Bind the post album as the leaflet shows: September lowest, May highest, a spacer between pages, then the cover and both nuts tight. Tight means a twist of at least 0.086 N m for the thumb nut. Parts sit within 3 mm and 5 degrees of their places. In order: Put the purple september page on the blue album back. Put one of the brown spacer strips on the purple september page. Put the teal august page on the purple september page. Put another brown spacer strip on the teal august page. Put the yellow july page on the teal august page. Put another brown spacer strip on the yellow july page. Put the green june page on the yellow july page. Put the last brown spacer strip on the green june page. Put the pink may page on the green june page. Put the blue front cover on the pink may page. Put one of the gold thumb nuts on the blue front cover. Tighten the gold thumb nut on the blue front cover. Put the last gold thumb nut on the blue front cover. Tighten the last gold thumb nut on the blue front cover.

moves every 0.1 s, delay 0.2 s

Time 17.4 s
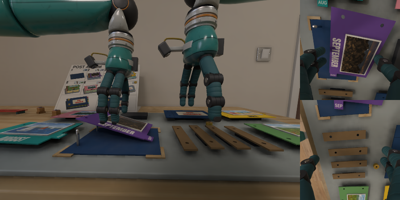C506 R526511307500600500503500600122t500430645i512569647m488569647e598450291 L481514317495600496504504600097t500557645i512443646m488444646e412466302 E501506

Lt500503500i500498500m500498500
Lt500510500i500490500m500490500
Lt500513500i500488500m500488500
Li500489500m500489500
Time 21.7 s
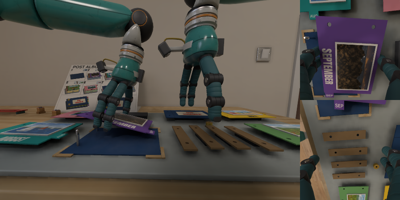C506 R526511307500600500503500600122t500430645i512569647m488569647e599450291 L479517319477597496514507599105t500561646i512439647m488439647e420456303 E501506

L501496498502496496500
L502498497501497495500
L502498497501497495500
L501498497501496495500
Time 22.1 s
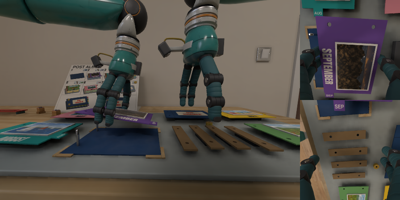C506 R526511307500600500503500600122t500430645i512569647m488569647e598450291 L480515318484599498509504600105t500561646i512439647m488439647e417455302 E501506

L502499497502496495500
L502499497502497496500
L502500497501498496500
L501500498
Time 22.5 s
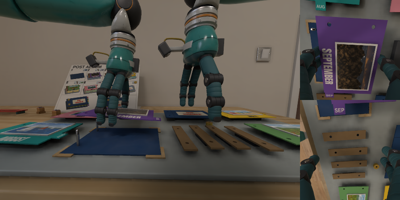C506 R526511307500600500503500600122t500430645i512569647m488569647e599450291 L481514317491600500504501600105t500561646i512439647m488439647e413455301 E501506

L500500499500499499500
hold
hold
L500501495
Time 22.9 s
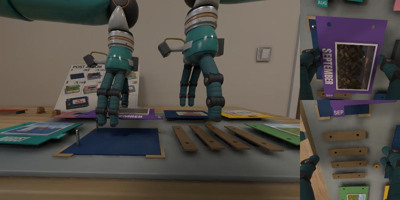C506 R526511307500600500503500600122t500430645i512569647m488569647e599450291 L481514317493600500502500600105t500561646i512439647m488439647e412455300 E501506

L500503489
L501504484
L502504482e499496499
L502503485e500496499
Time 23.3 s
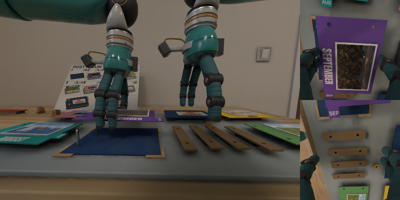C506 R526511307500600500503500600122t500430645i512569647m488569647e599450291 L481515313493600500502500600105t500561646i512439647m488439647e411456300 E501506

L501502489
L501503494
L501505498
L500505500500501500500
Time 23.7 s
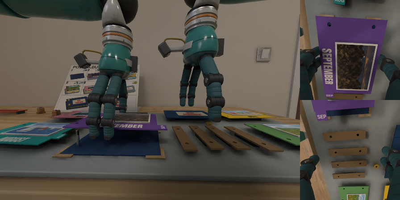C506 R526511307500600500503500600122t500430645i512569647m488569647e599450291 L482517308493600500502500600105t500561646i512439647m488439647e411455300 E501506

L500504500
L500504500
L500505500
L500505500500500499500
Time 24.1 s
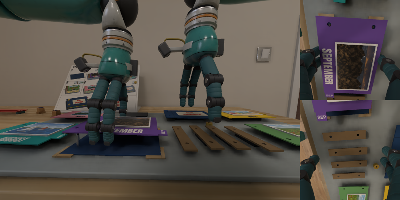C506 R526511307500600500503500600122t500430645i512569647m488569647e598450291 L482519308493600500503500600105t500561646i512439647m488439647e412456300 E501506

L500505500500500498500
L499505500500500497500
L499506500500500497500
L500506500500500497500
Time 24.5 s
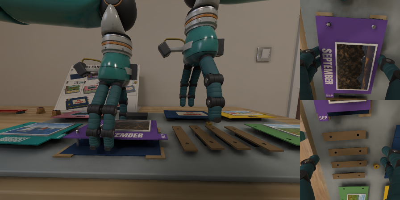C506 R526511307500600500503500600122t500430645i512569647m488569647e598450291 L482521308497600500503500600105t500561646i512439647m488439647e410458300 E501506

L500505500500500497500
L500503500
hold
hold
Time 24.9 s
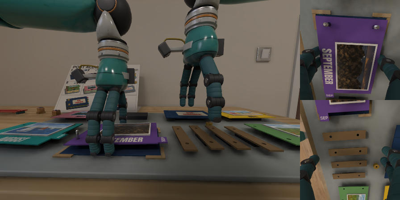C506 R526511307500600500503500600122t500430645i512569647m488569647e599450291 L482523308500600500503500600105t500561646i512439647m488439647e408460300 E501506

R501506498500497500500 L500501500t500496500i500503500m500503500
R502513496501494500500 Lt500499500i500500501m500500501
R504521496501492500500 L500500500t500501500i500498500m500498500
R504527496501493500500 L500496500t500503500i500497500m500497500
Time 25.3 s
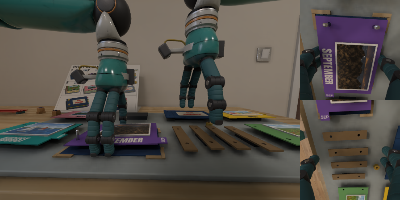C506 R526515306500600501497499600122t500430645i512569647m488569647e599452291 L482523308500600500503500600107t500562646i512438647m488438647e408460300 E501506

R502526497501496500500 L500486500t500504500i500497500m500497500
R501521499 L497476501t500500501i500501500m500501500
R500512499 L486470501t500507500i500494500m500494500
L473470502
